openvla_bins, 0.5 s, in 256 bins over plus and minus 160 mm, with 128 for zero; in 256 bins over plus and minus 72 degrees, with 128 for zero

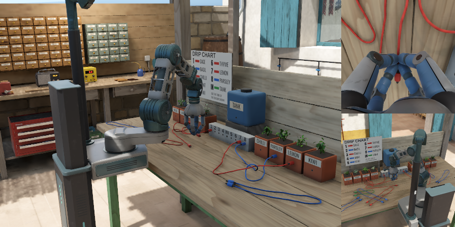R 131 97 1878, 4 97 25, 96 4 -29, 4, tips 0 -11 158, 12 0 159, 0 13 159, -13 0 158. Base. Camera 1466, -3 -97 -24

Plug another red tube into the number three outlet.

149 124 125 124 48 107 0 128 128 128 128 128 128 128 128 128 128 128 128 128 128 128
